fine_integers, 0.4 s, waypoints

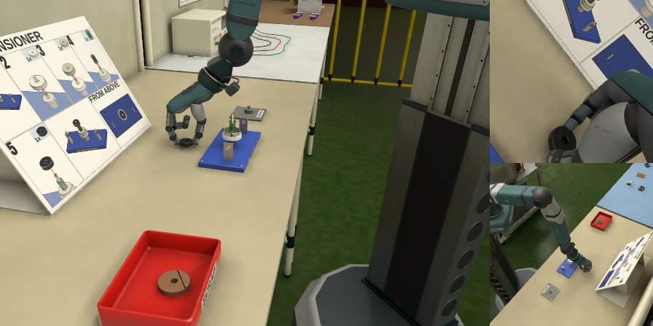R 556 -233 19, 0 0 -100, 89 -45 0, 15, tips 15 25 124, 15 66 125, 6 43 69. Base. Camera 897 609 424, -46 -76 -46, -87 50 3
55570,-23265,1874,-26746,-16475,1,1455,1532,2521,12418,1535,6614,12483,624,4339,6877,0,0,0

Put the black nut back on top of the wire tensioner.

54885,-22778,8710,-26739,-16486,-18,0,1632,3631,12193,1662,5559,12208,628,4342,6430,10,0,-1
